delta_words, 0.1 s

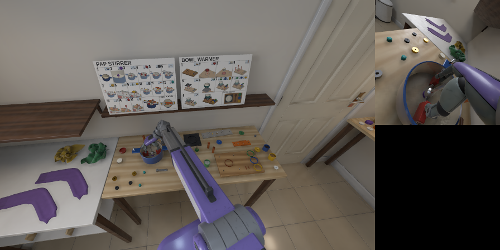R -255 829 619, 0 100 0, -98 0 -19, 67, tips 15 6 122, 24 89 123, 6 89 123, -9 31 78, -18 32 70. Base. Camera 893, 0 69 73, 100 0 0

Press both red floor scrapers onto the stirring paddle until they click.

R down 3 cw 3 close 1t500500500i500500500m500500500r500500500l500500501 B500500500
